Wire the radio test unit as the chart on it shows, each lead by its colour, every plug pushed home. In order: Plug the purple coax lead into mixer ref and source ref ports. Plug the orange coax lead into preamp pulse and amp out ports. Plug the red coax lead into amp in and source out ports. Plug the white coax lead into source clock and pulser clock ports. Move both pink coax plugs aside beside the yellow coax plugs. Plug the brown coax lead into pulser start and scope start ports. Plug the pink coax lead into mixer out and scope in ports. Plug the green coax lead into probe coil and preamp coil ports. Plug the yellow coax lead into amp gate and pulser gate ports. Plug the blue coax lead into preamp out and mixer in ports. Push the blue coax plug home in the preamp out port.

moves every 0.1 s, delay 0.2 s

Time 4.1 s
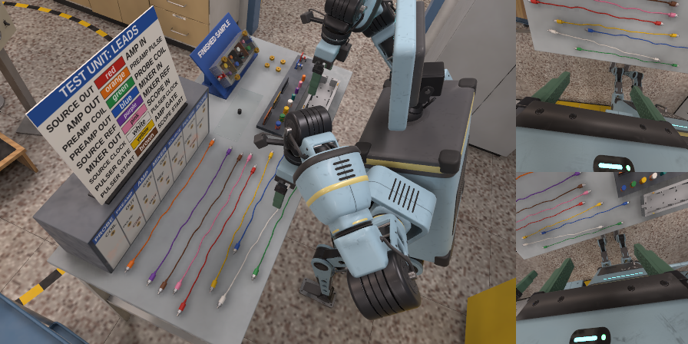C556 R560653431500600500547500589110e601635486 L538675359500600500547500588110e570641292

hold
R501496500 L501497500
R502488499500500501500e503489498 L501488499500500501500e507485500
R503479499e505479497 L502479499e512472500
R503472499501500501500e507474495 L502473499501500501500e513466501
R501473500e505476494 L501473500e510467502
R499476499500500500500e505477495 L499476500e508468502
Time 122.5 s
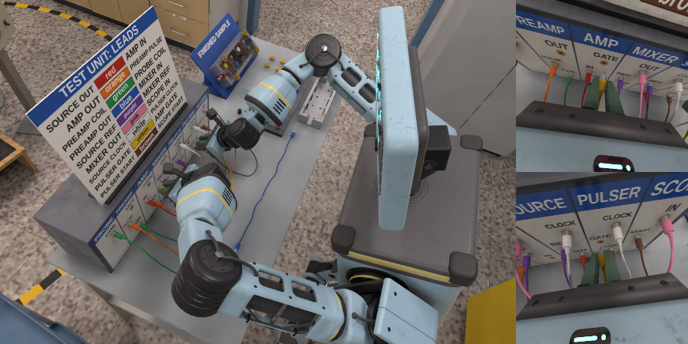C556 R476726428437568537539486591012e562650453 L455718378434569528539501592013e495645294

R499507503
L500501500500501500500
hold
hold
R497502500 L497500499
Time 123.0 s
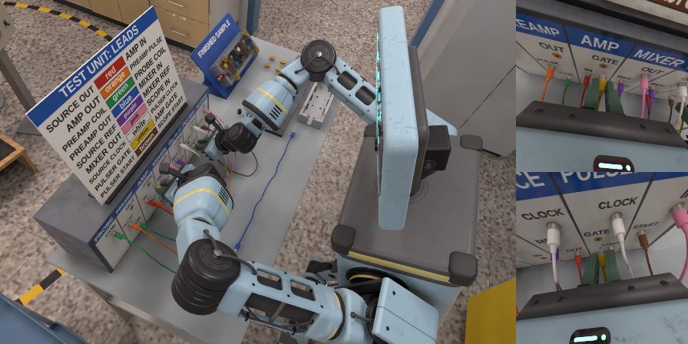C556 R475731430437568537539486591012e561655453 L453719379434569528540501592013e495647295

R494503501 L494500499
R494503501 L493500499
R494501502 L494500501
R494500502 L494500502
R493500503 L493500503
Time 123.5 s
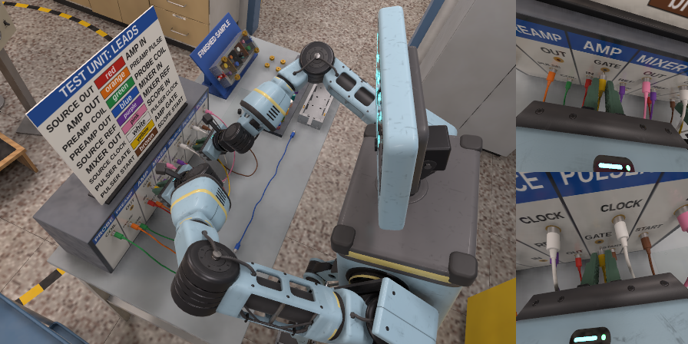C556 R473732431437568537539486591012e560656452 L451719379434569528540501592013e495647294

R492500503 L491499503
R490500503 L488499503
R488501505 L485499504
R487502505 L483498505501499501500
R489502505 L485498504
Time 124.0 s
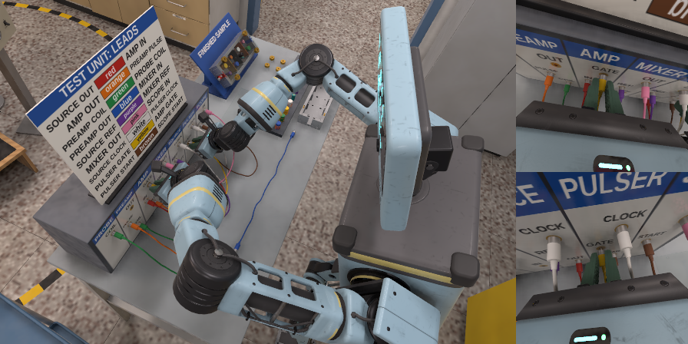C556 R470732432438569537539486591012e559657451 L449719380435570528540501591013e495648296

hold
R496502502 L490499502
R499503501 L494499501
R500503500
L494499501
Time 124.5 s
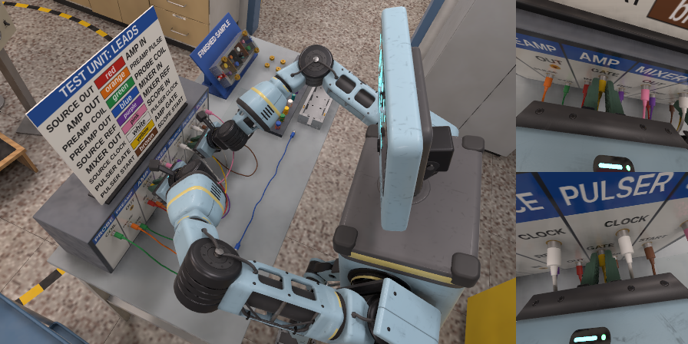C556 R469732432437568537539486591012e558657450 L448719381435571528540500592013e495649296

hold
hold
R500502500 L498499499
L501499498
hold
L501499498
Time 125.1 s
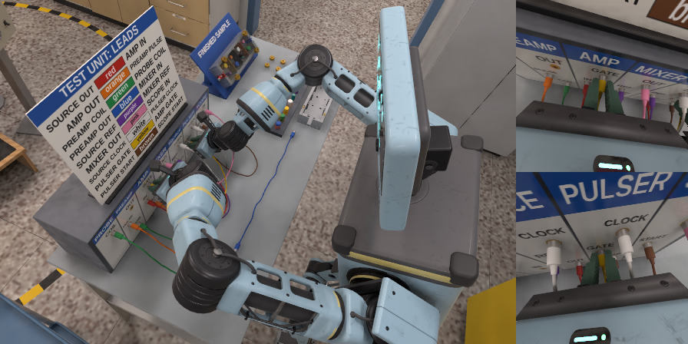C556 R469732432437568537539486591012e558657451 L448719381434570528540500592013e495649296

hold
hold
R500500500500500500500 L500500500500500500500
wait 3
R500500499500500500515 L500500499500500500514
R500500499500500500510 L500500499500500500509
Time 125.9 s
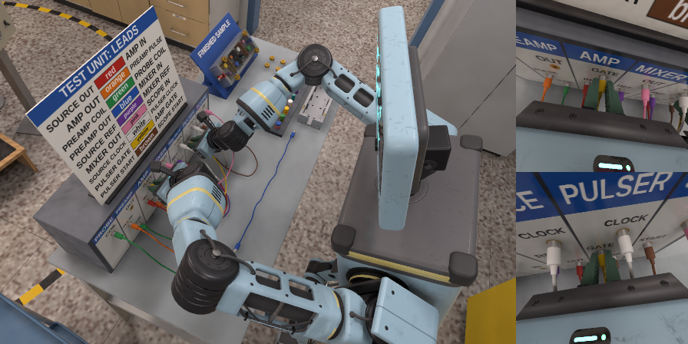C556 R469732432437568537539486591012e559657451 L448719381434569529540500592013e495649295

hold
hold
R502499500 L502499500
R507495498500500499500 L505496498
R514489494 L509491495
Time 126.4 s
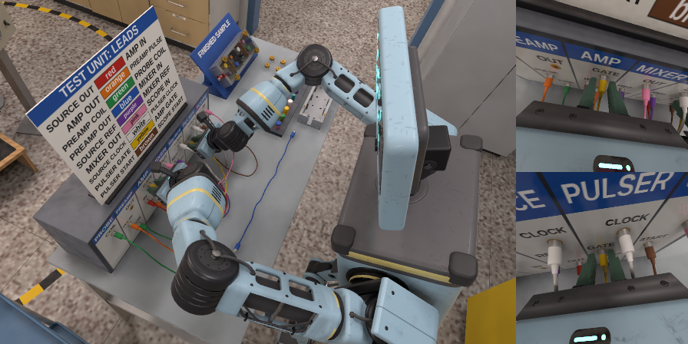C556 R469732432437568537539486591022e558657451 L448719380434569529540500592022e494649295

R522480488 L516486492500499500500
R529475486 L524483490
R532473488500502500500 L531480487499498500500
R534476494500505500500 L534483485499495500500
R534484501499508501500 L531490486500491500500
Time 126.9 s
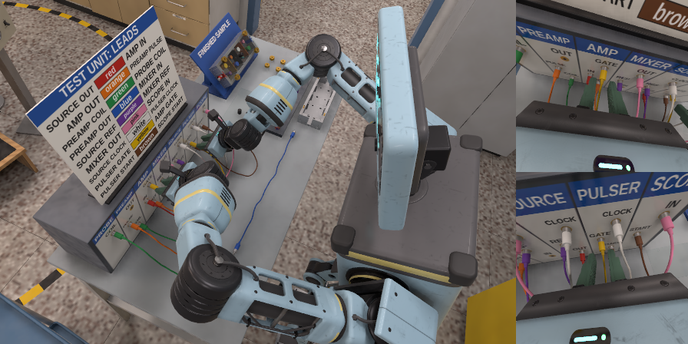C556 R480723427437568538539486591022e563650453 L457713376434569528539500592022e496644291

R533494509499512501500 L526499488500487500500e504491509
R532503518499516501500 L521508489500484500500e502497518
R531509523499518501514 L518514490500481500510e501501523
R532513525499519501500 L518519489499480499500e500507525
R532509524500518502500e507503508 L519516489499480500500e501507525
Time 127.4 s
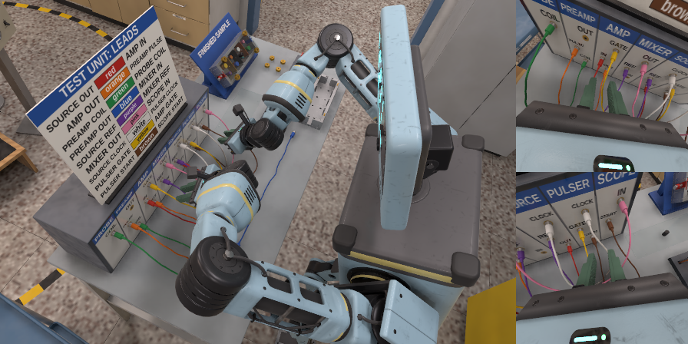C556 R498718430445568549557488581023e569644457 L471711369429569513519500598022e498638292

R533508524500518502500 L519517489500481500500e501510524
R532509524499519501500 L519517489500481500500e501510522
R531511525499519501500 L519515489500480500500
R531512525500518501500 L520515490500480500500
R533510523500518501500 L519514490500481500500
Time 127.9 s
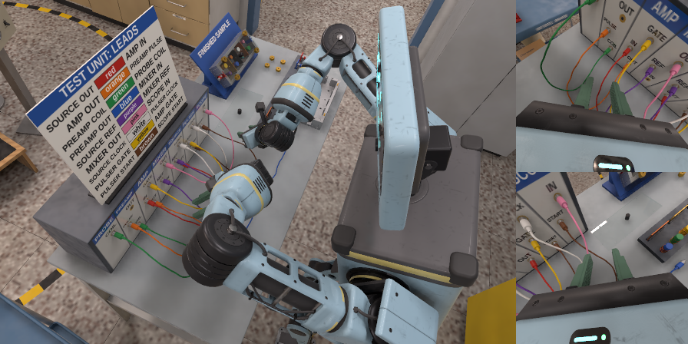C556 R515724443462567564582492557036e574647462 L481720363429569487482500598032e499642305

R534510522499519501500 L520516490500481500500
R533510522499519502500 L520515490500480499500
R533511523499519502500 L520514491500480499500
R533512523499518501500 L520514491500481500500
R532512521499518501500 L521516491499481500500e506508518
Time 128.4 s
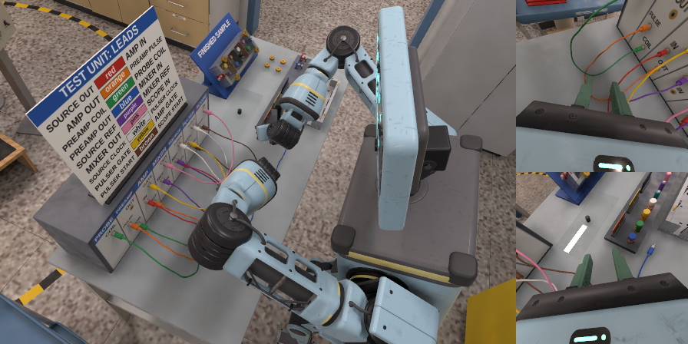C556 R533729455484567572596495526036e581653469 L491728357439570463448500585032e500650315

R531512520500519502500 L522515493499481500500e508504519
R531514519500519502500 L522514494500480500500e505509514
R531515518499518501500 L522515495500480500500
R529515516499517501500 L520515496500482500500
R526513514499516501500 L518513497500484500500
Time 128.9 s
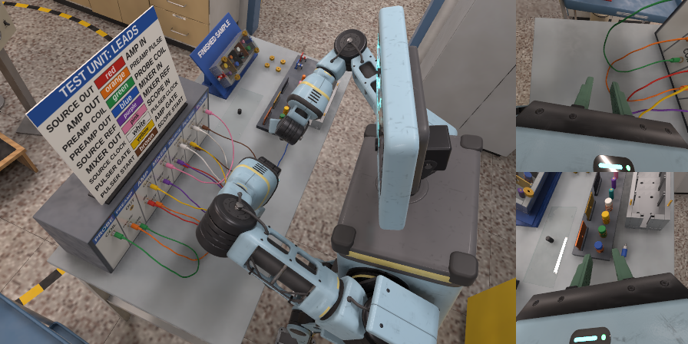C556 R550736465507568573600498492036e590659475 L503736353456569443421500561032e502656323

R521510511500513501500 L516511498500486500500
R514507508500509501500e506502502 L511507499500491500500
R508504504500505500500e503500501 L506504499500495499500
hold
hold
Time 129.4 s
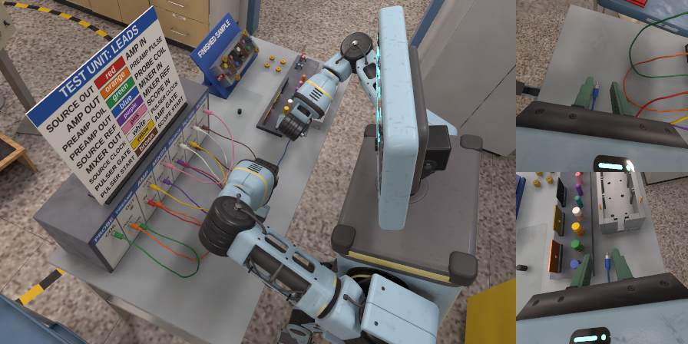C556 R562742471522569569595500469036e597663478 L511742351471569434409500541032e503663326

hold
R501506502500501500500 L500507499
R501513503500502500500 L501514499
R502522503500502500500 L502523500
R502526502499503501500 L501526501
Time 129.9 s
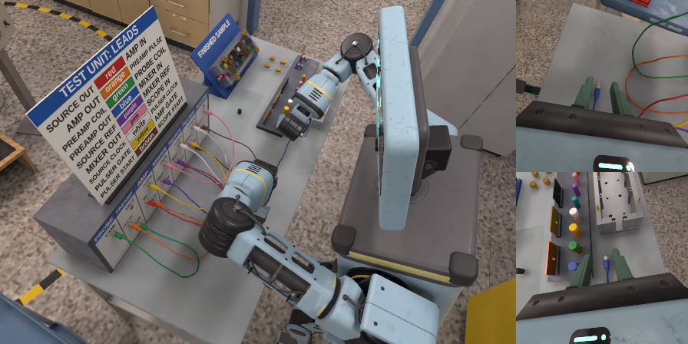C556 R563744472524569568594500467036e598664478 L511744351472569433408501540032e503664326

R502524500e496516499 L501525501501501500500
R501518499e499517500 L501519501
R500511499e500513500 L501512500
R500506500 L500508499
R499502500
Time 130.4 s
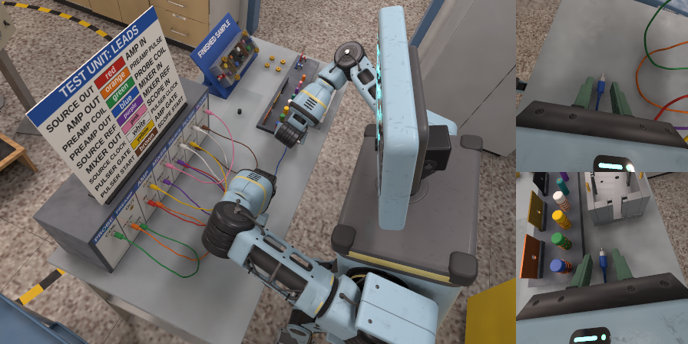C556 R563755472526569567593500464036e595671478 L512755351472570434408501540032e504672328

hold
L500501500500500500500
R500500500500500500464 L500501500500500500468
hold
hold
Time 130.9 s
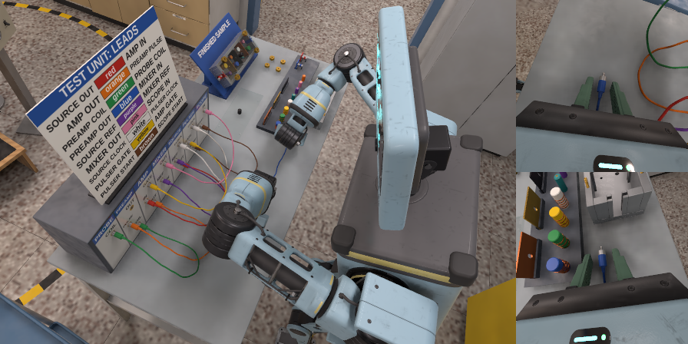C556 R563756472525570567593500464036e595673478 L512756351471569434408500540032e504674328

hold
hold
hold
R499493500500497500500 L499493500500503500500
R497484499500493501500 L498484501500506500500
R493473495499489503500 L496471502500511500500
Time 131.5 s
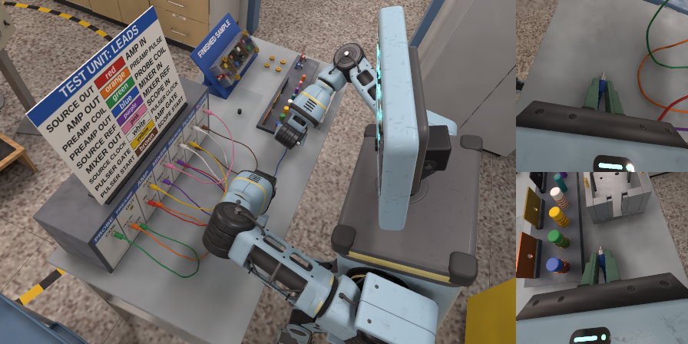C556 R563756472525570567594500465012e595673478 L512756351471569434409501541012e504674329

R488467488498486503500 L494465502500515500500
R476470478498484504500 L487468501500517500500
R465478469499483504500 L480475499500517500500
R459482464499483503500e468487487 L476479497500517500500
R459481463498483504500e469484485 L475479496500518500500
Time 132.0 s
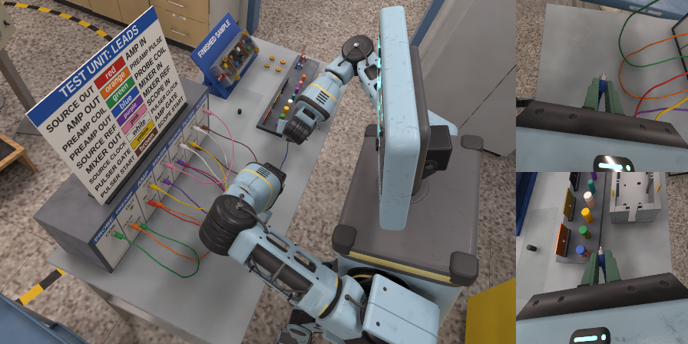C556 R555742465504572569599505488012e599666479 L508741352456570443421500562012e503662326

R462481464498483504500 L475478496500518501500e497474480
R463481465498483504500 L476479497500517501500e498474479
R461479465498483504500 L476479497499517500500
R459479464498483504500 L476481496499517500500
R460479464498483504500 L477480496500517500500
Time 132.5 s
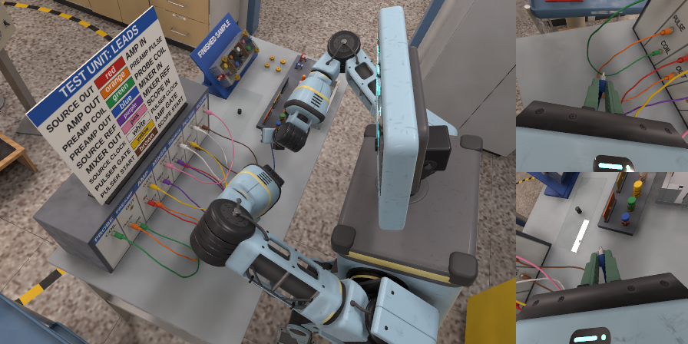C556 R534731447478573564597512519012e583659472 L494730351440569461445500584012e501649316

R462480463498483504500 L478480497500517500500
R462481462498483504500 L477480497500518500500
R461482462498483504500 L476481497500518500500
R461481462498483504500e485491484 L476480497501517500500
R462480462498482505500e487490484 L477479498501517500500
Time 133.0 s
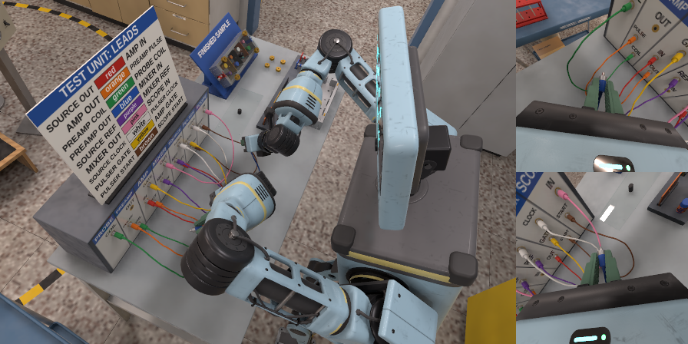C556 R512721428455573552586520547012e573653463 L482719349430569482475501597012e499639301

R463481464498483505500e489491486 L477480499500518500500
R464483467498483504500 L477482500500518500500
R463486474498483504500 L475488503500517500500e498507464
R461492482497483504500 L472496506500517500500e495516471
R460499492497483504500 L467504510500517501500
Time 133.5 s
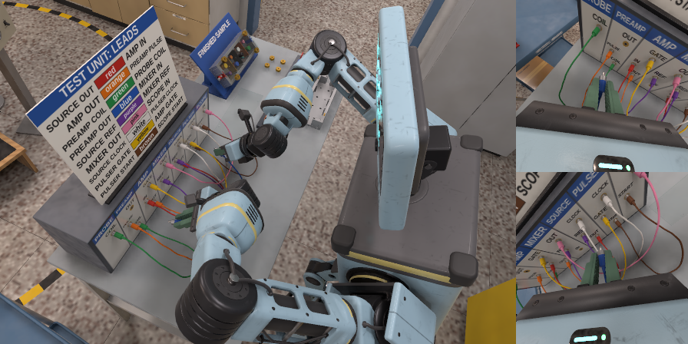C556 R491711409436570532565527571012e565649455 L469709349428570505508500600012e500633281

R463505501498483504500 L465510514500517501500
R469512504498486504500 L469514514500514500500e491523491
R476519502499490503500e500512505 L475514511501511500500e492525493
R483526498499494501500e492518497 L483512507501506500500e495518497
R487528493e489519492 L489506504
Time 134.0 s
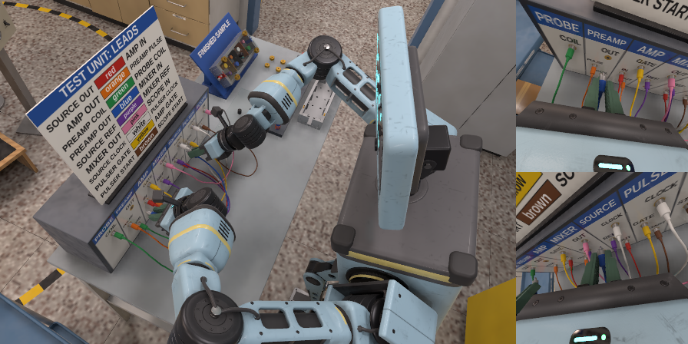C556 R472713407425566510541534585012e564654456 L453713355433570525536501593012e497642271

R491534491500499500500 L494508503500501500500
R491534491 L494506503
R490536490 L494506503
R489535491 L493505503
R490534492 L494504502
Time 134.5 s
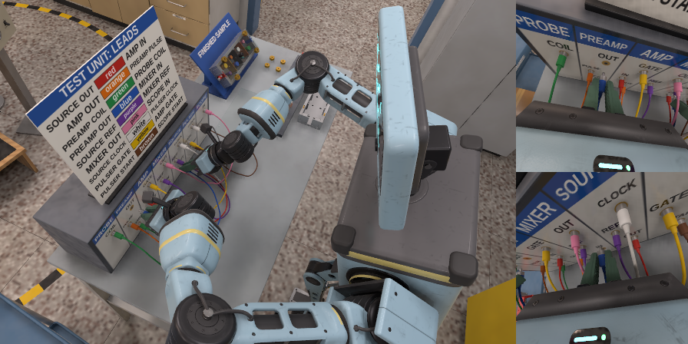C556 R466729403425565506537534587012e558664452 L447717358434569528540500592012e495648272

R491531493 L495504502
R494522494 L496503502
R496514495 L497502501
hold
R500502499
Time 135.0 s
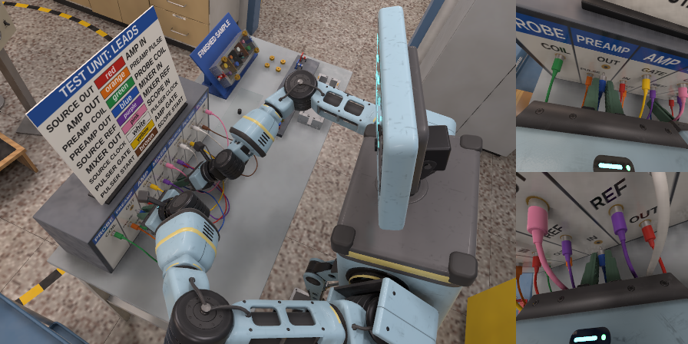C556 R461744399424565506537534587012e553676445 L445719359434569528540500592012e494649274

L500500500
hold
R499500500
R497499500 L497501502
R495498500 L494501505
R494498501 L493501505
R493499502 L493501504
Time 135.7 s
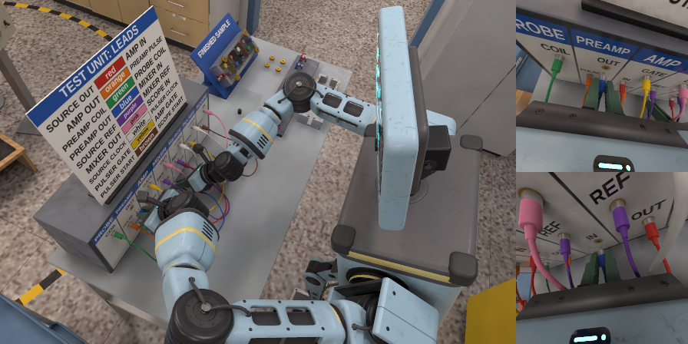C556 R460745399424565506537534586012e552678444 L444719359434569528540500592012e494650274

R492500503 L492500505
R491500503 L490500506
R489499504 L488501507
R487499504 L486499508
R488499504
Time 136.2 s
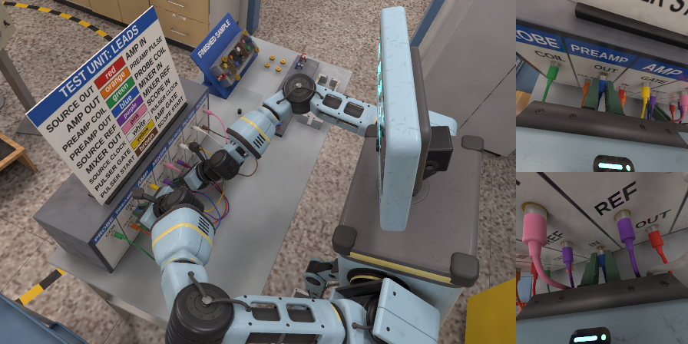C556 R457745400425565507537534586012e551678442 L441720361434570528539500592012e493651277

L490499506
R496499500 L494499504501501502500
R501499499 L498499502
R501499498
hold
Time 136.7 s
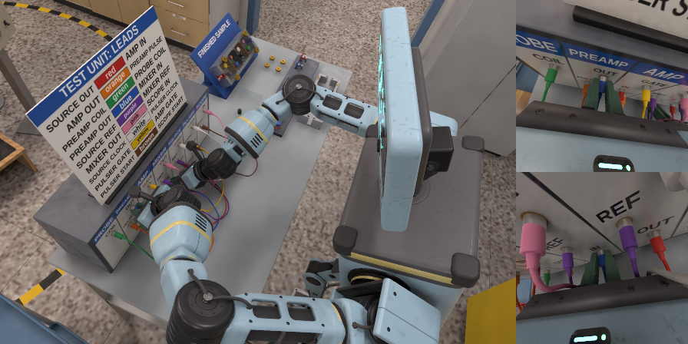C556 R455745400425566507537534586012e551678442 L440720361435571527539501592012e493651278

hold
R501499498 L500499502
L503499501
R502499497
hold
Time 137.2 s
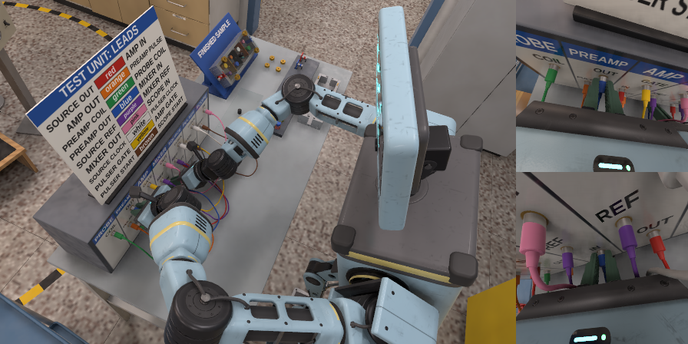C556 R455745400424565507537534586012e551678442 L440720361434570527539501592012e493651278

hold
R501499500500500500500 L501499500500500500500
hold
hold
hold
R500500500 L501500500
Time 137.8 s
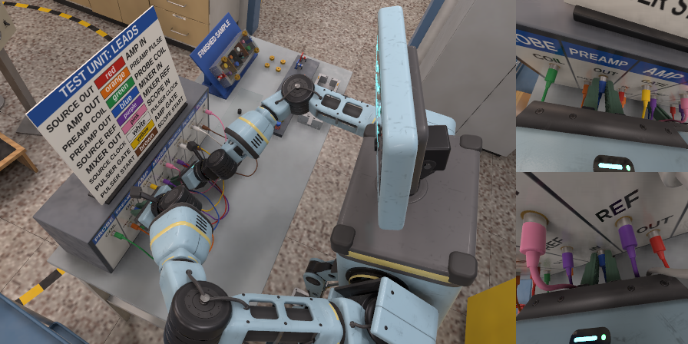C556 R455745400424565507537534586012e551678442 L440720361434570527539501592012e493651278

hold
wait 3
R500500500500500500514 L501500500500500500515
R500500500500500500510 L501500500500500500510
hold
hold
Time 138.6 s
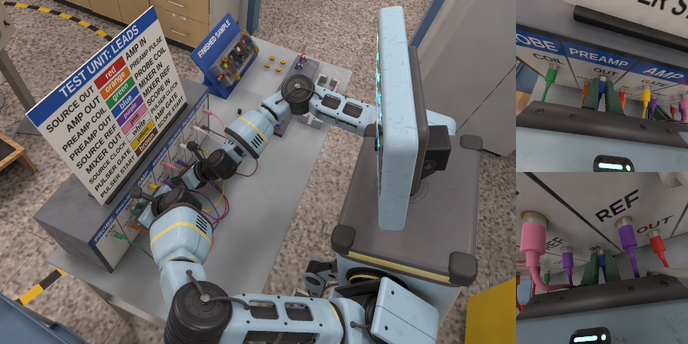C556 R455745400424565507537534586016e551678442 L440720361434570527539501592012e493651278

R503498499 L501498499
R509493498 L504495499500501500500
R516485498499499500500 L509491497
R523477500 L514486495
R527469502 L518484493
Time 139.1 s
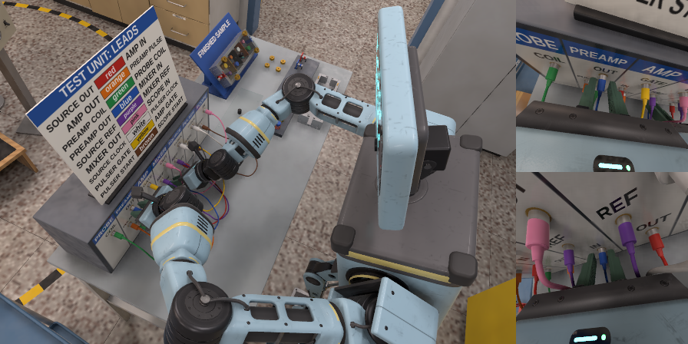C556 R457744400424565507537534586022e551677443 L441719361434570528539501592022e493650277

R526461504 L520484491
R526458506 L521486489
R528458507 L523486488
R532462508e521471518 L525487484
R535468509 L526487478
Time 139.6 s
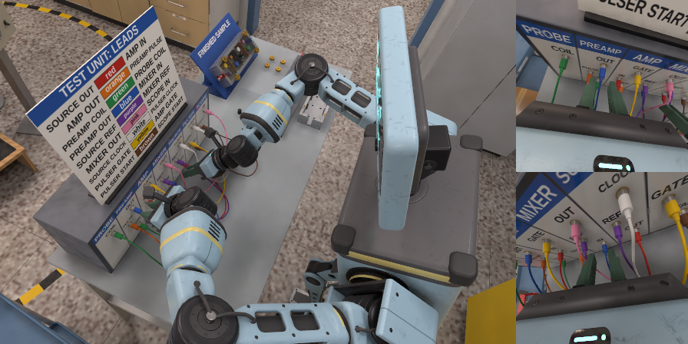C556 R470726401424565506536535586022e559665453 L450711357434569528539501592022e496645270

R539476511500501499518 L526489471500500500518e513492470
R544483514 L526491465e516494464
R545488515 L525493462e517503457
R541493513 L522496463e515517458
R532495510 L516497470
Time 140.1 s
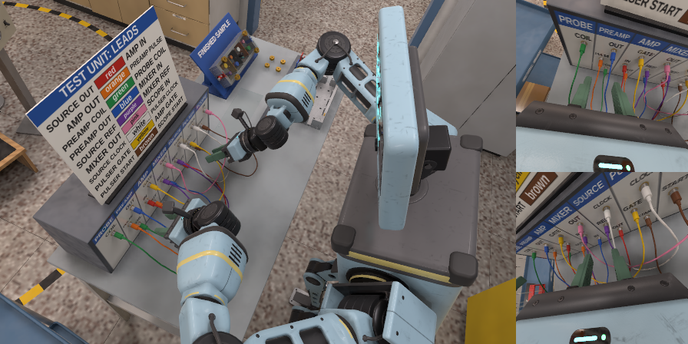C556 R490711406424565506537535586040e573654464 L464705343434569528540500592041e501641255

R521497507 L509499479
R511498504 L505499489
R505500502
hold
R500500500 L499500500
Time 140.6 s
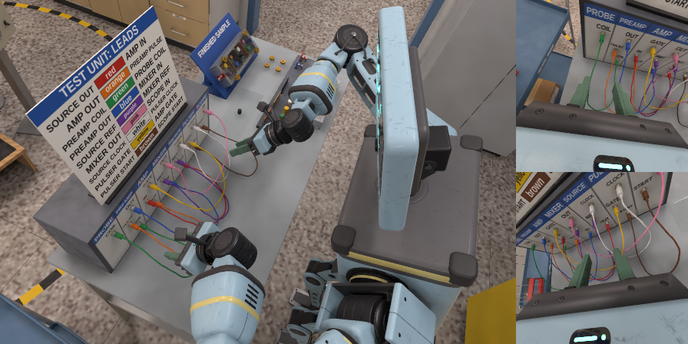C556 R506708410424565507537535586040e585653471 L471703329434569528540500592040e507647239

hold
hold
L495499507500500500485
L489499516501500501500
L480499528501500502500
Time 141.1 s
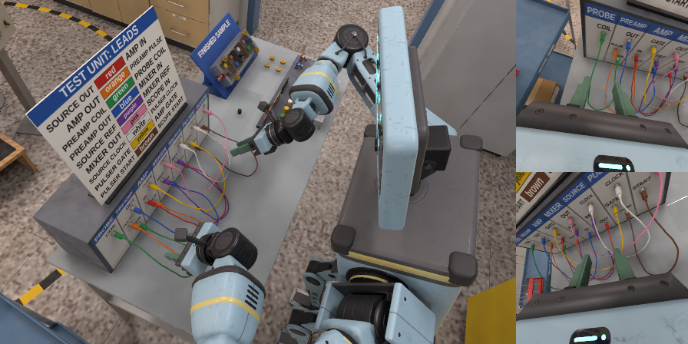C556 R506708410425565507537534586040e585653471 L471703329434569528540501592040e507647239

L473500537501500502500
L469504542501500502500e480497544
L468510541501500503500e481500544
L469516535501500503500
L473520528501500503500
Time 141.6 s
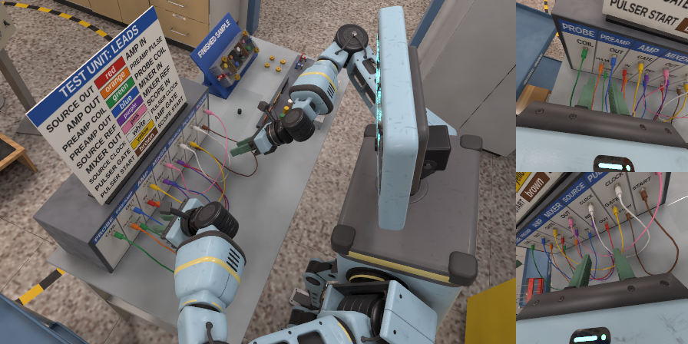C556 R506708410425565507537534586040e585653471 L459704347432567529539500592025e500645255

L479517519
L485512512501500502500
L492505505
L498501501
hold
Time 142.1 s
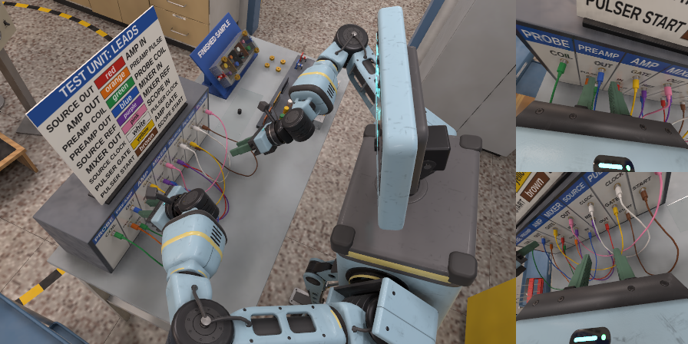C556 R506708410425565507537534586040e585653471 L447712359429564530539501592025e494650270

hold
L497504501
L493508501
L489511502
L487512504
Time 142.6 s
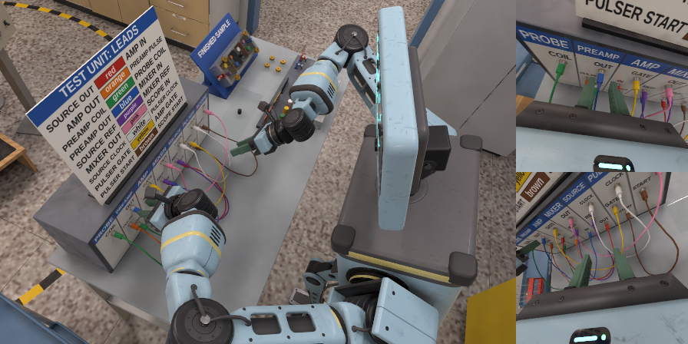C556 R506708410425565507537534586040e585653471 L446713359429564530539501592025e494651271

L489511504
L491508502500501500500
L493506501
L495505501
hold
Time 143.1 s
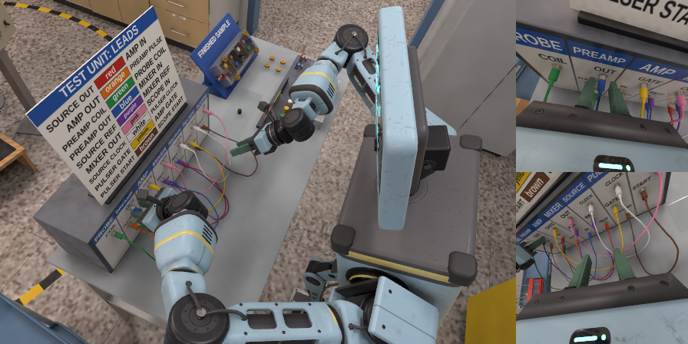C556 R506708410425565507537534586040e585653471 L441718361429564530540501592025e493654274

hold
L500499500500500500475
hold
hold
hold
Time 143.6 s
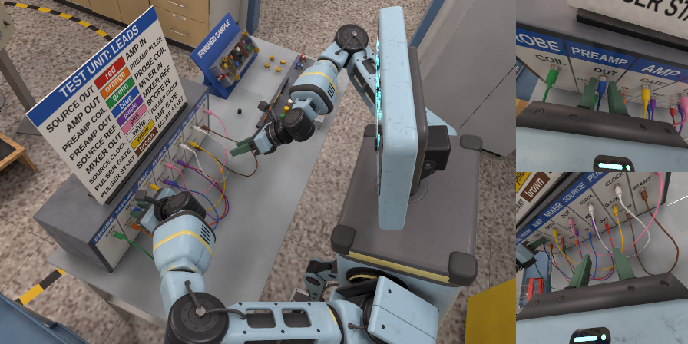C556 R506708410425565507537534586040e585653471 L440719361429564531540501592015e492655274

hold
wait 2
L498500500498499496500
L496500501497499493500
L493500502498500495500
L490501503
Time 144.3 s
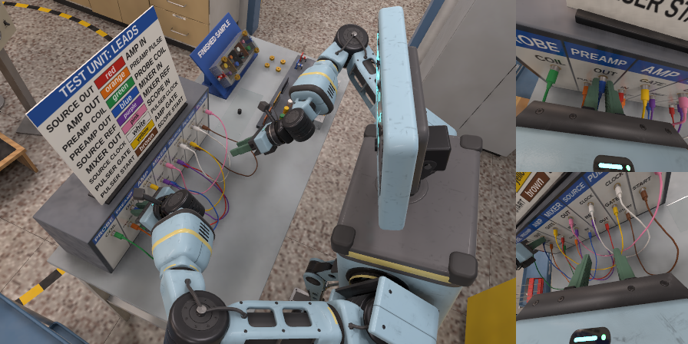C556 R506708410425565507537534586040e585653471 L440719361432567529540501592012e492655275

L490501503
hold
L494502501
L497502499e501497499
Le501497499
